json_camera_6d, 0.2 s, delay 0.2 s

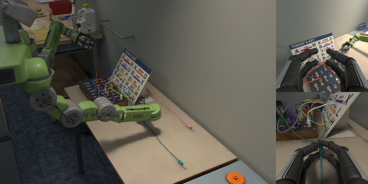R -6 97 1882, -36 -5 93, 92 -18 34, 0, tips 19 -5 146, 18 5 146, -18 5 146, -18 -11 147. L -301 -316 2015, 91 42 7, -16 48 -86, 21, tips 18 19 147, 18 -18 147, -18 -18 146, -18 19 147. Base. Camera 1051, 1 -87 -49
{"right": {"position": [-0.006, 0.097, 1.882], "rotation": [-0.153, -0.982, -0.107, 0.921, -0.181, 0.344], "gripper": 0.000, "thumb": [0.019, -0.005, 0.146], "index": [0.018, 0.005, 0.146], "middle": [-0.018, 0.005, 0.146], "ring": [-0.018, -0.011, 0.147]}, "left": {"position": [-0.301, -0.316, 2.015], "rotation": [0.391, -0.770, -0.504, -0.159, 0.482, -0.861], "gripper": 0.021, "thumb": [0.018, 0.019, 0.147], "index": [0.018, -0.018, 0.147], "middle": [-0.018, -0.018, 0.146], "ring": [-0.018, 0.019, 0.147]}, "base": [0.000, 0.000, 0.000]}

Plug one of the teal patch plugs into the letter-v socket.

{"right": {"position": [-0.043, 0.030, 1.855], "rotation": [-0.386, -0.918, 0.088, 0.798, -0.285, 0.530], "gripper": 0.000, "thumb": [0.019, 0.009, 0.139], "index": [0.018, -0.016, 0.135], "middle": [-0.018, -0.016, 0.135], "ring": [-0.018, 0.012, 0.135]}, "left": {"position": [-0.302, -0.317, 2.015], "rotation": [0.390, -0.770, -0.504, -0.159, 0.483, -0.861], "gripper": 0.021, "thumb": [0.018, 0.018, 0.146], "index": [0.018, -0.019, 0.146], "middle": [-0.018, -0.018, 0.146], "ring": [-0.018, 0.019, 0.147]}, "base": [0.000, 0.000, 0.000]}
